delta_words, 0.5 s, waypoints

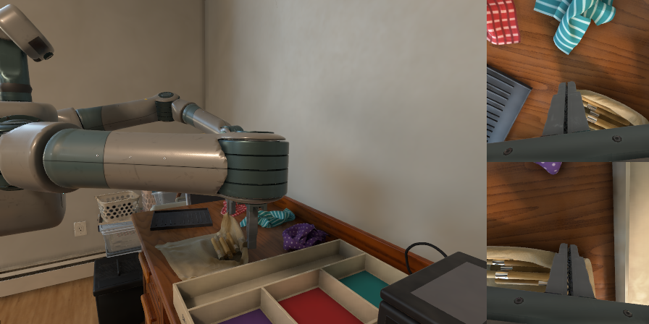R 30 372 742, 0 100 0, 20 0 -98, 3. L -37 344 933, 0 100 1, 79 0 -62, 1. Base. Camera 423, 0 18 98, 100 -2 0

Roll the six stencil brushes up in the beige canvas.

R left 14 up 15 near 9 tipaway 0 open 3 L left 30 up 24 near 18 tipaway 0 close 1
